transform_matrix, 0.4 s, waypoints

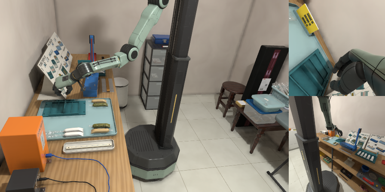R 698 251 130, 11 -50 -86, 99 9 8, 22, tips 20 36 149, 31 77 150, 8 77 150, -13 48 80. Base. Camera 475 1508 836, -21 -84 -50, -98 18 9
matrix: -0.038 0.993 0.112 0.698 0.864 0.089 -0.496 0.251 -0.503 0.078 -0.861 0.130; gripper: 0.022; thumb: 0.020 0.036 0.149; index: 0.031 0.077 0.150; middle: 0.008 0.077 0.150; ring: -0.013 0.048 0.080
base: 0.000 0.000 0.000

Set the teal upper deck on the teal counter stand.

matrix: -0.039 0.993 0.113 0.698 0.864 0.090 -0.496 0.251 -0.502 0.078 -0.861 0.061; index: 0.031 0.077 0.149; ring: -0.013 0.049 0.080
